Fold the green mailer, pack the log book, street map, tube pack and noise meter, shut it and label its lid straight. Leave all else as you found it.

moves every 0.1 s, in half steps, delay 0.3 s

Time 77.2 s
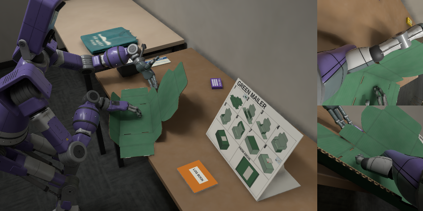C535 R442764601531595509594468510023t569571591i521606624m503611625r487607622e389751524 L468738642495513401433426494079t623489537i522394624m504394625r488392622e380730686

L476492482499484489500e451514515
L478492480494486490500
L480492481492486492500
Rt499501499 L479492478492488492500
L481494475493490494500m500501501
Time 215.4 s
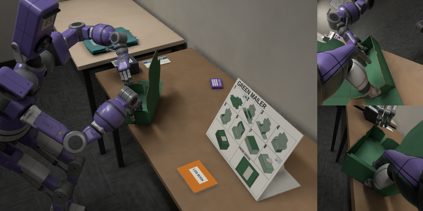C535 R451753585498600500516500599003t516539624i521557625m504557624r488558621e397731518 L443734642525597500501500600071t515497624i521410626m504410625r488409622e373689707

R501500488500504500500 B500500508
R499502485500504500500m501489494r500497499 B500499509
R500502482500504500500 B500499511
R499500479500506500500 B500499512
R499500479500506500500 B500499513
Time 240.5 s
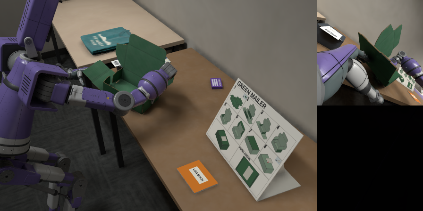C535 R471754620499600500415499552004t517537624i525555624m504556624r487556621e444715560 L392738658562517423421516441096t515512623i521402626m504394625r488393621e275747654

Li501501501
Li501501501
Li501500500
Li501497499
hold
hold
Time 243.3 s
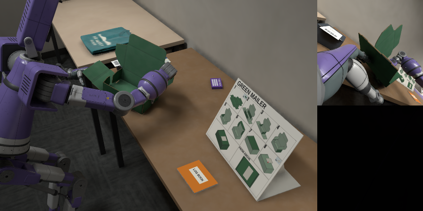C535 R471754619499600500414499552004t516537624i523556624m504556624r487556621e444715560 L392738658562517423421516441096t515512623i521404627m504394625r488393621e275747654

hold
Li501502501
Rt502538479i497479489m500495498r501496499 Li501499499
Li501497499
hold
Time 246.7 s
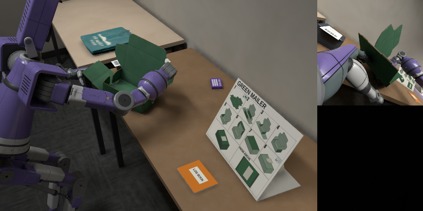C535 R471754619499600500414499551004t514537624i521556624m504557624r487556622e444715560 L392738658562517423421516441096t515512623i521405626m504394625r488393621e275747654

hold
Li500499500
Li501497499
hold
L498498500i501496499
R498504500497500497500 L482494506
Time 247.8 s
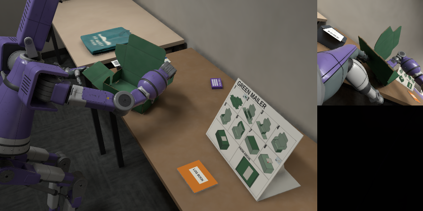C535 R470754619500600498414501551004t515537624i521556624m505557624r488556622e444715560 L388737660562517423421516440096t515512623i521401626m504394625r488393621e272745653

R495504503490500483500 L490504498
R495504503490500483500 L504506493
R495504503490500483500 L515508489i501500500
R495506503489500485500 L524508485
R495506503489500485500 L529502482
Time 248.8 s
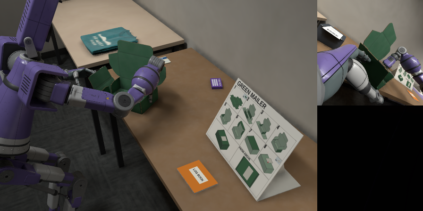C535 R469754620522596485417527549004t515537624i521556624m505557624r488556622e443715558 L388738656562517423421516441096t515512623i521402626m504394625r488393621e271745651

R502506499499502498500 Li500501500
hold
L502500499i501502500
Li501502501
Li501502501
L502500499i500502501
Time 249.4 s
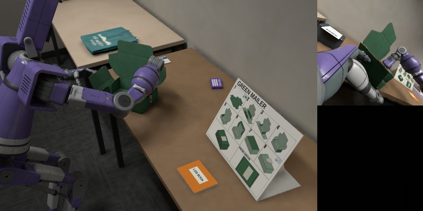C535 R469754620522596485418527550004t515537624i521556624m505557624r488556622e443715558 L388738656562517423421517441096t515512623i521402626m504394625r488393621e271745651

Li500503501
Li500502500
Li500501500
Rt505538479i499481492 Li500498499
Li500499500
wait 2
R502506500 Li500498500
hold
Li500497499
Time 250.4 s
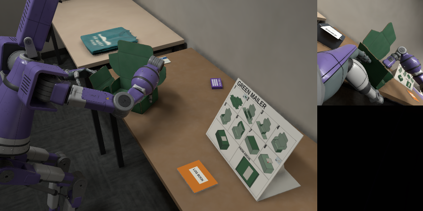C535 R469754620522596485418527550004t514537624i519556625m505557624r488556622e443715558 L388738656562517423421517441096t515512623i521405627m504394625r488393621e272746651

Li501497499
Li501496499
hold
hold
hold
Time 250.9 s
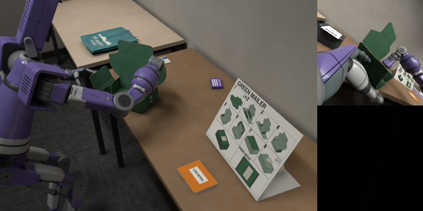C535 R469754620522596485418527550004t514537624i519556625m505557624r488556622e444715558 L388738656562517423421517441096t515512623i521403626m504394625r488393621e272746651

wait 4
Li500499499
hold
hold
hold
Li500501500
Li500502501
Li500503501
Li500504501
hold
hold
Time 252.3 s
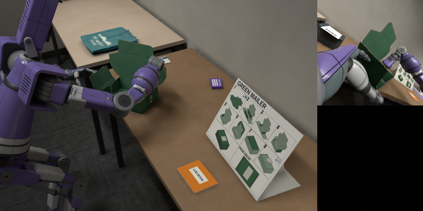C535 R469754620522596485418527550004t514537624i519556625m505557624r488556622e444715558 L388738656562517423421517441096t515512623i521401626m504394625r488393621e272746651

Li500502501
hold
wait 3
Li500499499
Li500498499
hold
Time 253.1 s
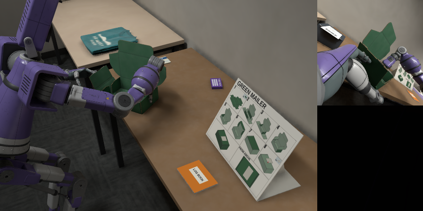C535 R469754620522596485418527550004t514537624i519556625m505557624r488556622e444715558 L388738656562517423421517441096t515512623i520406627m504394625r488393621e272746651

Li501498500
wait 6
L512494495506502499500
L523488489514502501500
L528486486520502503500i500499500
L526488486520504503500
L528490486520508503500i500498499
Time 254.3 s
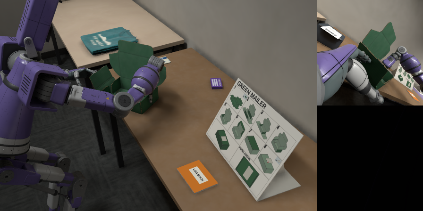C535 R469754620522596485418527550004t514537624i519556625m505557624r488556622e444715558 L389737655561518423421517441096t515512623i521404627m504394625r488393621e272746652

L530492489519510505500
L529492491519512505500
L528492488519512505500
L528494486523508508500
L526494486528504513500i500497500
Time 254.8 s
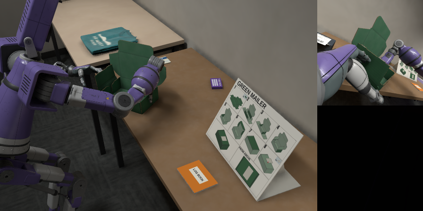C535 R469754620522596485418527550004t514537624i519556625m505557624r488556622e444715558 L395735652557532425418525448096t515512623i521403626m504394625r488393621e278744662

L528492486531504516500i500494499
L528492488531504516500i500494499
L523494491530502513500i500494498
L516498494526500511500
L512500495525500508500i500498499
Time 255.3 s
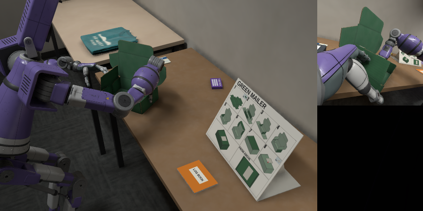C535 R469754620522596485418527550004t514537624i519556625m505557624r488556622e444715558 L403734649547555431412527461096t515512623i521399625m504393625r488393621e289743672

L510502494525502508500i500498499
Rt506539479r500495498 L512502495525504508500
L512502495523502508500m500497500
L507502496515502506500
L503502497m500496500
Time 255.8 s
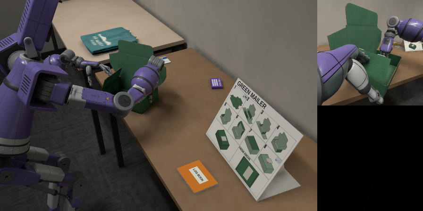C535 R469754620522596485418527550004t514537624i519556625m505557624r488556621e444715558 L406734648541574446409527469096t515512623i521397625m504396625r488393621e300742677

Lm500496500
Lm500495500
Lm500495499
hold
hold
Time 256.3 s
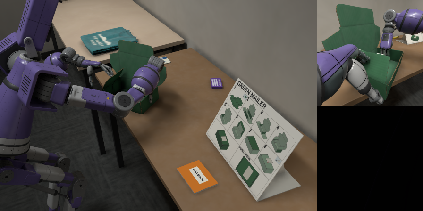C535 R469754620522596485418527550004t514537624i519556625m505557624r487556621e444715558 L407734647538581455408527472096t515512623i521398625m504396626r488393621e305741679

Lm501496499
hold
hold
hold
hold
hold
Lm501497500
hold
hold
hold
hold
hold
Lm501498500
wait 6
L507506498510504502500
L509508496522508503500
L512508495526510504500
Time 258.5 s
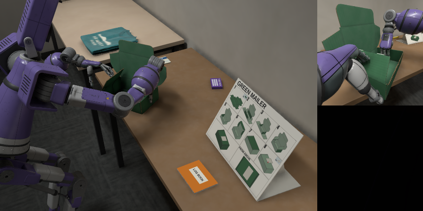C535 R469754620522596485418527550004t514537624i519556625m505557624r487556621e444715558 L408734647538581455408527472096t515512623i521398625m504393625r488393621e305741679

L512508495528510505500m500498499
L512508495528508505500
L511508497526508502500
L513510499524512502500
L512512501524516502500
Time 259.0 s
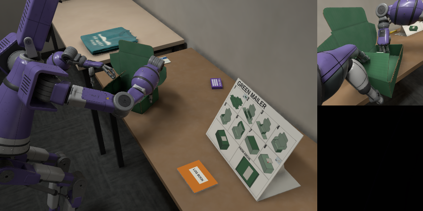C535 R469754620522596485418527550004t514537624i519556625m505557624r487556621e444715558 L409736647533590471406529483096t515512623i521398625m504394625r488393621e310740681

L512512501522518501500
L510510500522516501500i500495498m500498500
L510512502522516501500i501494498
L510514502522518501500
L511514505520522503500i501494498
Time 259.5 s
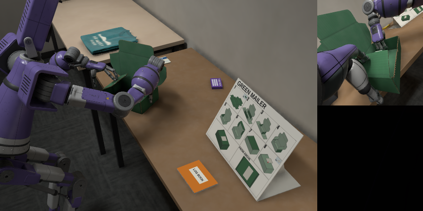C535 R469754620522596485418527550004t514537624i519556625m505557624r487556621e444715558 L412738648530595487405530501096t515512623i521398625m504393625r488393621e316737684

L511514507519528505500m500500501
L512516509519530507500i500501500
L512516509518530509500
L511516507514526510500
L511514507510524511500m501501500
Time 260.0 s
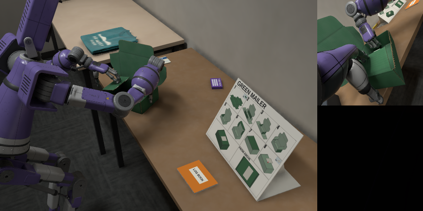C535 R469754620522596485418527550004t514537624i519556625m505557624r487556621e444715558 L414741649527596500407526526096t515512623i521392623m504392625r488393621e319734687

Rr500496498 L511514507507522512500
L509514506505520514500
L505516505498512516500i500501500
L503514505489504520500m500501500
Rr500497499 L501514502484500523500
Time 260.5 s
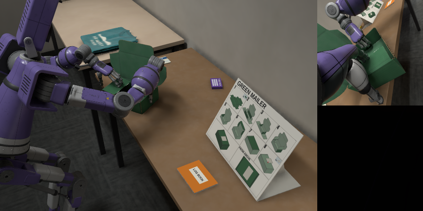C535 R469754620522596485418527550004t514537624i519556625m505557624r487556621e444715558 L417745652519598506414514548096t515512623i521394624m504393625r488393621e324729690

L501514502485498521500i500502501
L500510502492498515500m500501500
Li500504501
L500502500500500502500i500504501
Li500505501
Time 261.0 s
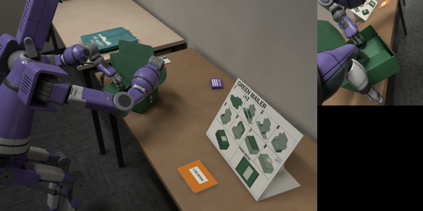C535 R469754620522596485418527550004t514538624i519556625m505557624r486556621e444715558 L417748652503600495414505550096t515512623i521395624m504393625r488393621e329727690

Li500506502m501501501
Li500508503
Li500508502
Lm500501500
Lm499500499
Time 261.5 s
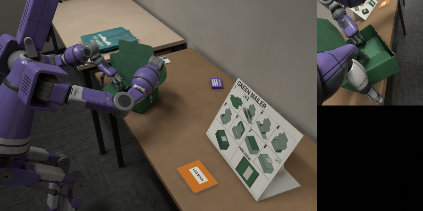C535 R469754620522596485418527550004t514538624i519556625m505557624r486556621e444715558 L416748652502600494413504550096t515512623i521397625m504394625r488393621e330727690

hold
Li500507502m500499500
Lm500499500
hold
Li500507501
hold
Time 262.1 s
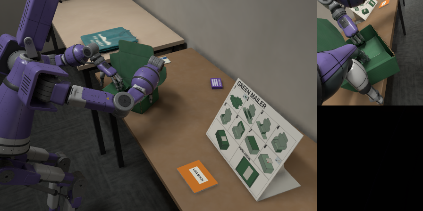C535 R469754620522596485418527550004t514538624i519556625m505557624r486556621e444715558 L416748652502600494413504550096t515512623i521400625m504394625r488393621e330727690

Li500506501
hold
Li500506501
hold
hold
Li500506501
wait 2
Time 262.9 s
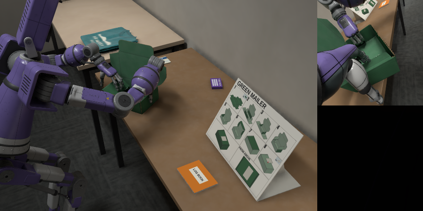C535 R469754620522596485418527550004t514538624i519556625m505557624r486556621e444715558 L416748652502600494413504550096t515512623i521403626m504394625r488393621e330727690

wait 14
Rt505539479i501480491m499493497r501496499
hold
hold
Ri499482492m501495498
hold
hold
Ri501480491m500494498r501495498 Li501505501
Lt502490502i500512503
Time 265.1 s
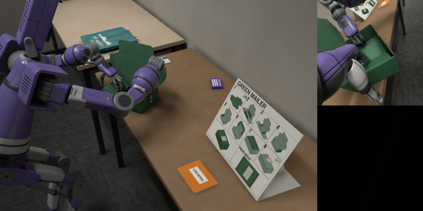C535 R469754620522596485418527550004t514537624i521556625m503557624r486556622e444715558 L416748652502600494413504550096t515512623i521403626m504394625r488393621e330727690

Lt504474502
Lt505463502
Lt504469500
hold
hold
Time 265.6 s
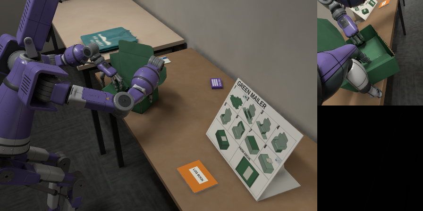C535 R469754620522596485418527550004t514538624i520556625m503557624r486556621e444715558 L416748652502600495413504550079t518495625i521408628m504394625r488393621e330727690

hold
hold
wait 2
L500508502506504501500
L499512504512506503500
L499516506
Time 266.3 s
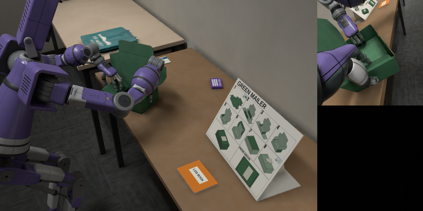C535 R469754620522596485418527550004t514538624i520556625m503557624r486556621e444715558 L416748652502600495413504550053t521470625i521410628m504394625r488393621e330727690

L497518505504502501500
L497518505
Ri500481492 L499514504
L500510502
hold
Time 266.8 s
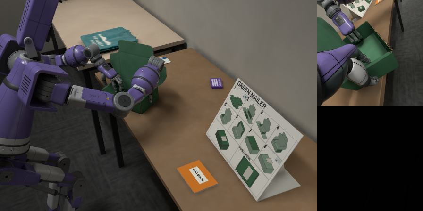C535 R469754620522596485418527550004t514538624i520556625m503557624r486556621e443715558 L416751653501600500415501553052t521470625i521413629m504394625r488393621e330727690

hold
hold
Lt500504500i500493499m500513501r500509501
Lt501489499m500517501r499517503
Li501493498m499515501r497517503
Li501516502m498509503r496517501
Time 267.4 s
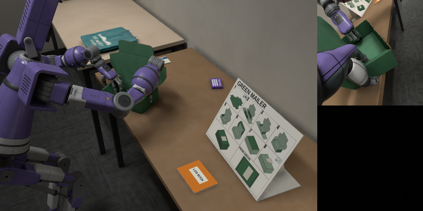C535 R469754620522596485418527550004t514538624i519557625m503557624r486556621e444715558 L416753653501600500415501553052t521470625i521413629m504394625r488393621e330727690

Lt500496500i502517502m497507503r498516500
Lm497508503r499517499
Lm500511501r501515499
Li500504500m502513500r502515498
Li500505500m502514499r503514497
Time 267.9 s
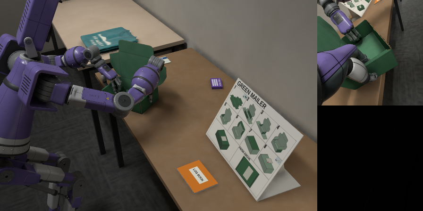C535 R469754620522596485418527550004t514538624i519557625m503557624r486556621e444715558 L416753653500600500415500553030t522460624i522416629m502412629r484417624e330727690

Lt499498499i500507500m502514498r503514497
Rt505538479i501480491m501493497r501495498 Lt497494497i500509499m502515496r503514497
Lt496491496i500509499m502516495
Lt495488495m501516495
Ri502478490r501495498 Lt494483493m500516495
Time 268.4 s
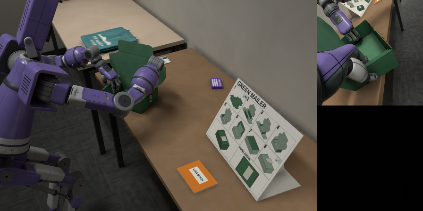C535 R468754621522596485417527550004t514538624i519557625m503557624r486556622e443715558 L416753653500600500415501553021t522462625i523425630m502425630r485428624e330727689

Lt494478490m500516494
Ri501479491
Ri497484493
hold
Ri499481492
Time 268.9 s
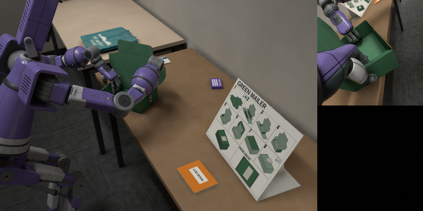C535 R468754621522596485417527550004t515538624i523557625m504558624r487557621e443715559 L416753653501600500415501553018t520462624i523429629m503430629r486431624e330727689

hold
Ri501479490
Ri503477489
hold
Ri501479491
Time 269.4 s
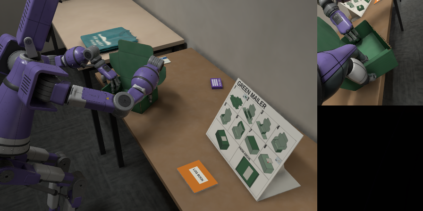C535 R468754621522596485417527550004t513538624i516557625m504558624r486557622e443715558 L416753653501600500415501553014t519460623i523431629m503432628r486433623e330727690

Ri499482492
Ri500481492 Lt497493498i497525494m502511496r502506498
Ri501479491 L501498502t499480491i496533489m502515494r502508497
Ri498483493 Lt501468482i496537485m502518492r502509497
Lt502466481i495530487m500512495r500505498
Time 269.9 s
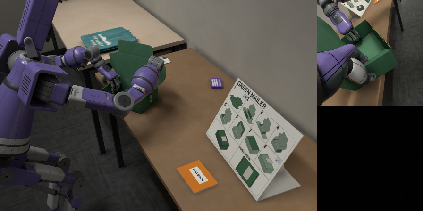C535 R468754621522596485417527550004t514538624i519557625m504558624r486557621e443715558 L416753653501600500415501553013t519460623i523431629m503432628r486433623e330727690

Ri499480491 Lt502467481i494525489r500503499
Ri497483493 Lt503467481m500509496
Li497526489
Ri499481492 Lt505468481
hold
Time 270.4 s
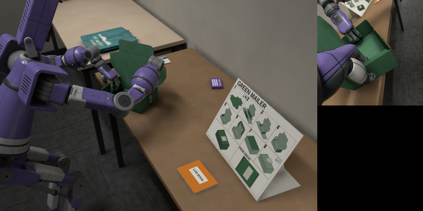C535 R469754621522596485418527550004t515538624i523557625m504558624r487556621e443715558 L416753653500600500415501553003t517459623i523441627m504440625r487439621e330727690

L502502500t504474487i499524491m501508497
L502506500t503478489i499521492m501507497r500502499
L502508500t503481491i499519493m501506498
L502508500t503483492i499517494m500505498r500501500
L502512500t503484493i500516494m500504498
L500516500t503484494i499515495
L500518500t503485494i499514495m500503499
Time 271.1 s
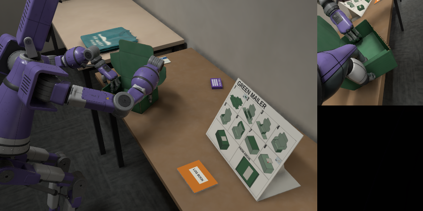C535 R469754621522596485418527550004t515538624i521558625m504558624r487556621e443715558 L416753653501600500415501553004t517459623i520441627m504440625r487439621e330728689

L500522500
L500522500t503486495i499513496
hold
Lt500487496i498517494m501504499r500501500
hold
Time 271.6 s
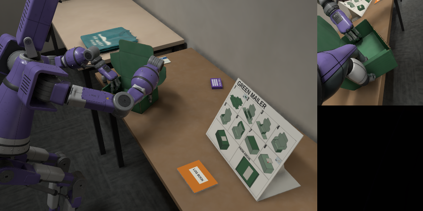C535 R469754621522596485418527550004t515538624i521558625m504558624r487556621e443715558 L416754653501600500415501553004t517460623i522442627m504440625r487439621e329728689

L498520500
L498516500r500501500
L498510501
L500506502
L500502500
L500502500
Lt502485494i499515495r500502500
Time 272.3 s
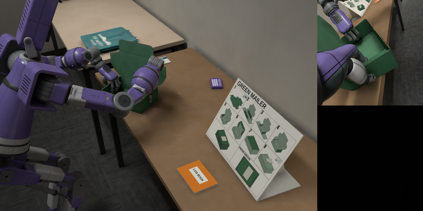C535 R469754621522596485418527550004t515538624i521558625m504558624r486556621e443715558 L416754653501600500415501553004t516462624i521443627m504441625r487440621e330728689

hold
Rt503537480
L500502500
Lt501492497i499507497m500501499
L500500500t499500500i499500500m499500500r500499500
L500498498t500501500i500499500m500499500
L502496499t500501500i500499500m500498500r500498500
L503494497t500502500i500498500m501498500r500497500
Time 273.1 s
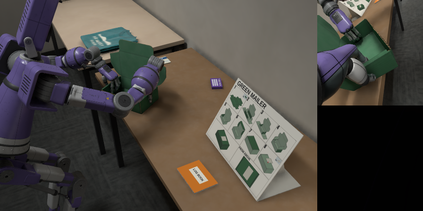C535 R469754621522596485418527550004t515539624i521558625m504558624r486556621e443715558 L416754653501600500415501553005t517462624i522443627m504441625r487441622e330728689

L504490499t500502500i500497500m500497500r500497500
L504492499t500509500i500489499m500492500r500492500
L502496500t499517500i499483499m500487500r500490500
Lt499517500i499485498m500485500r500486500
Lt499510500i499492499m500491500r500491500
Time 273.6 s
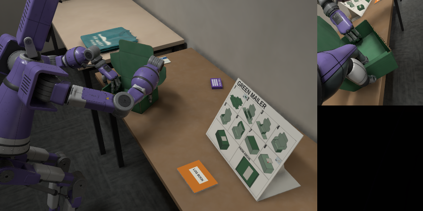C535 R469754621522596485418527550004t515539624i521558625m504558624r486556621e443715558 L417753653500600500415500553011t516465624i522440627m504439625r487438622e331727689

Lm500497500r500496500
hold
R502504499 L502480500
R502502499 L502442499i500501500
L491414496t500499500
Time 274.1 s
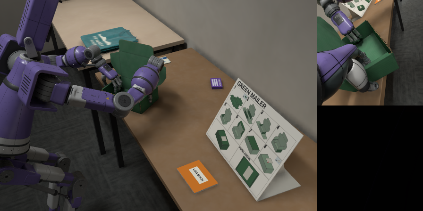C535 R469754621522596485418527550004t515539624i521558625m504558624r486556621e443715558 L417752653500600500415500553045t515483624i521423626m504423625r487423622e331727689

L468406494501496496500
R500502498 L450422496501494494500
L441448504501492494500
L439472514501492494500
L437486522503492495500
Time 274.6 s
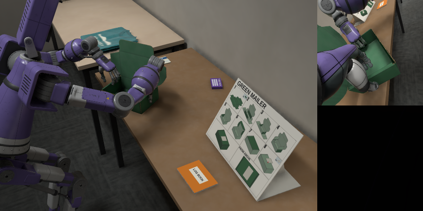C535 R469754620522596485418527550004t515539624i521558625m504558624r486556621e444715558 L414737652502600500414501552044t515483624i521424626m504423625r487423622e333722692

Ri499480491m500492496r501495498 L435492523501494494500
L432494526501494494500
Ri498481492 L424496533501494494500
Ri496484494m501493497 L423496537501494496500e377452505
L423496539501494496500e371434497
